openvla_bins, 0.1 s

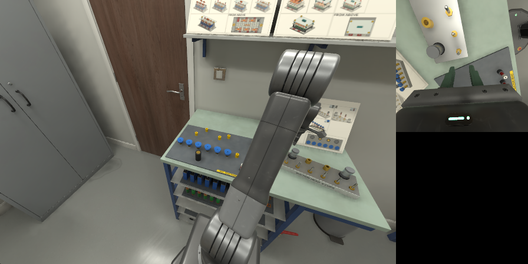R 449 83 737, 0 78 63, -66 48 -58, 34. Base. Camera 1533, 0 -78 -63

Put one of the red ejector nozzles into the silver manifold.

111 132 123 128 120 121 75 128 128 128
